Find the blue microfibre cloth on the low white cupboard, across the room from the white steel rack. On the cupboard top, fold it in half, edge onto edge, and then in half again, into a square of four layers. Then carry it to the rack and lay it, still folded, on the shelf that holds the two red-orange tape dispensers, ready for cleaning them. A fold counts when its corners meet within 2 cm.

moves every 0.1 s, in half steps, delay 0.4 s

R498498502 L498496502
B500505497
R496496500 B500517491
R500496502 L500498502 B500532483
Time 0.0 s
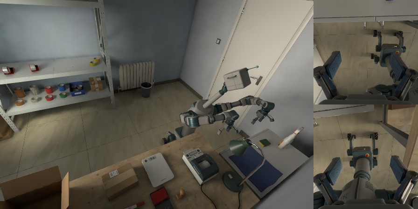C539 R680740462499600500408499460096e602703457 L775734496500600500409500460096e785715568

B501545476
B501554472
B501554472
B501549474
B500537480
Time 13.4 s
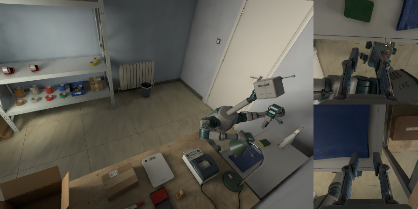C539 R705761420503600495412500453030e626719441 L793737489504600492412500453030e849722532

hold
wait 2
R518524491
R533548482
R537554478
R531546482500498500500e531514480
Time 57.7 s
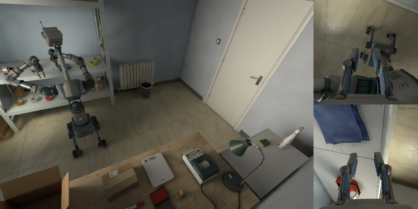C539 R185734709482593533543537418036e271708702 L182737633494600506573500568030e140721577

hold
B504500500
B516500500
B532500500
B544500501
R498502506 B550500501
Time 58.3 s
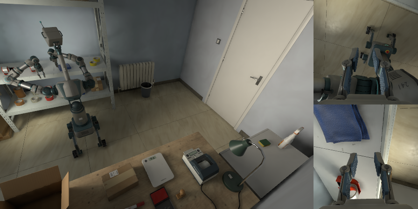C539 R185734709482593533543538418036e271708701 L182737633494600506573500568030e140721577

B548500500
B540500500
B527500500
hold
hold
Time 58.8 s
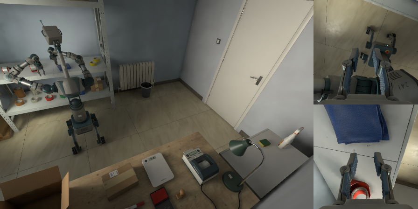C539 R175734725482593533543537418036e261708716 L172738649495600506573500568030e130721593

hold
hold
hold
hold
hold
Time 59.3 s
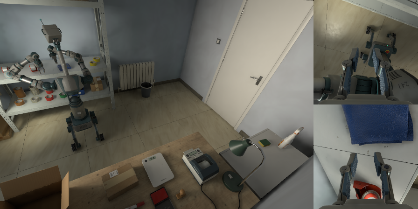C539 R169734735482593533543538418036e255708726 L166737659494600506573500568030e124721603

hold
hold
R504498500500498500494
R508498500500486496500
R512498497500472494500
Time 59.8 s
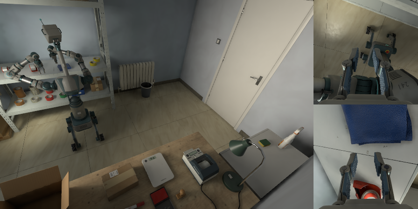C539 R169734735482593533543538418036e255708726 L166737659494600506573500568030e124721603

R512500499500466492500
R512502499500466492500
R512502499500468492500
R512500497499466490500
R514500497499466490500
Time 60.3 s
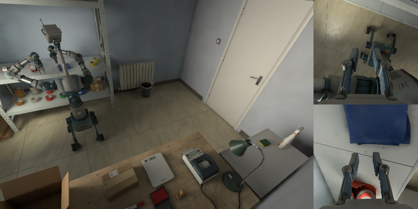C539 R170734734481593531553536423030e257708728 L166737658494600506573500568030e124721603

R514500499500468492500
R512500499500468492500
R512502499500466492500
R512502499499466490500
R514500499497468490500
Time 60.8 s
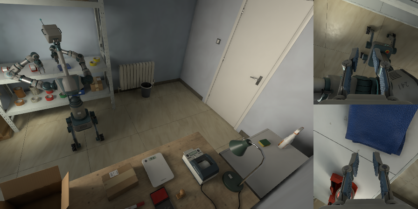C539 R173735734480595524578530445030e259710731 L166737659494600506573500568030e124721603

R512500497498468492500
R512500497500466492500
R514500499500466492500
R514500499500468492500
R514502499500468492500
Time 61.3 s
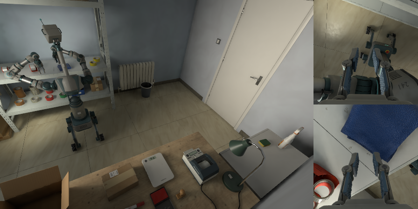C539 R175736734482597517593522472030e260713734 L166737659494600506573500568030e124721603

R512502497499466490500e498500496
R512500497499466490500e500492492
R512498497500468492500e498496494
R514500499500468492500e496502498
R512502501500466492500e494500496
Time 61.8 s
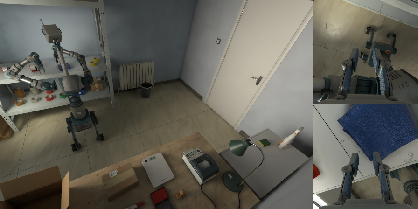C539 R178737734485598512599515500030e260715735 L166737659494600506573500568030e124721603

R512500499500466492500e496496494
R514500497500468492500e494496494
R514500497500468492500e492494492
R512500499500468492500e494496492
R508498500500480494500e492498492
